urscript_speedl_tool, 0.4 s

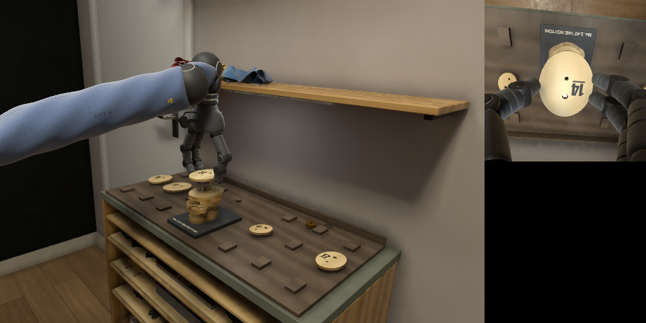R -84 284 870, 1 100 2, -72 0 69, 69, tips 0 -46 176, 15 45 178, -15 45 178. Base. Camera 441, 1 28 96, 100 -4 0

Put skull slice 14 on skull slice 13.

speedl(in_tool([0.002, 0.002, 0.045, 0.00, 0.00, 0.00]), a=5)
rq_move(165)
set_thumb([0.000, 0.000, 0.000])
set_index([0.000, 0.000, 0.000])
set_middle([0.000, 0.000, 0.000])
set_base([0.000, 0.000, 0.000])
